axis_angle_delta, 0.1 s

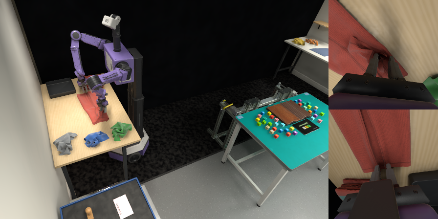R 353 -187 857, -9 0 -100, 100 0 -9, 20. L 263 146 829, 0 0 -100, -61 79 0, 30. Base. Camera 563 1729 2219, -39 -65 -65, -89 46 8

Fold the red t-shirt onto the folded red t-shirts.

left position: -0.2 0.0 -0.6; rotation: -0.75 -0.61 -0.27 0.1
base: 0.0 0.0 0.0
